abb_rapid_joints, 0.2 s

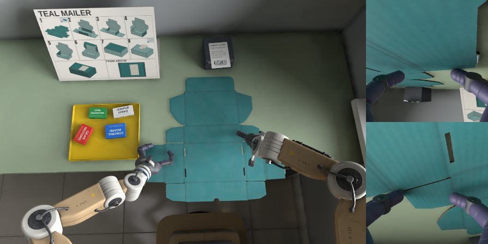R joints 94 14 -114 78 -62 -16 87, 532 -187 833, 39 -8 -92, 37 93 8, 60, tips 0 -39 138, 0 38 139. L joints 73 45 -105 108 -14 -37 10, 500 173 833, 66 -35 -67, 41 91 -8, 61, tips 0 40 138, 0 -38 138. Torso joints 479. Base. Camera 264 91 1930, 30 -1 -96, -4 -100 0
T_ROB_R: MoveAbsJ [93.7,13.5,-113.8,77.9,-61.9,-16.3,87.3], vmax, fine, tool0;
T_ROB_R: g_MoveTo 60.2;
T_ROB_R: Set_thumb [0.0,-39.2,138.5];
T_ROB_R: Set_index [0.0,37.6,138.7];
T_ROB_L: MoveAbsJ [73.3,45.5,-105.0,107.8,-13.9,-36.8,10.2], vmax, fine, tool0;
T_ROB_L: g_MoveTo 60.5;
T_ROB_L: Set_thumb [0.0,39.5,138.3];
T_ROB_L: Set_index [0.0,-37.6,138.5];
Set_torso [479.2];
Set_base [0.0,0.0,0.0];

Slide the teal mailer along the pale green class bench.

T_ROB_R: MoveAbsJ [94.5,13.2,-113.3,77.7,-62.6,-15.4,86.8], vmax, fine, tool0;
T_ROB_R: g_MoveTo 60.0;
T_ROB_R: Set_thumb [0.0,-38.2,140.5];
T_ROB_R: Set_index [0.0,39.6,140.7];
T_ROB_L: MoveAbsJ [74.1,45.8,-104.2,108.0,-15.5,-36.4,11.8], vmax, fine, tool0;
T_ROB_L: g_MoveTo 59.2;
T_ROB_L: Set_thumb [0.0,37.5,136.3];
T_ROB_L: Set_index [0.0,-37.9,138.5];
Set_base [-0.1,0.2,0.0];
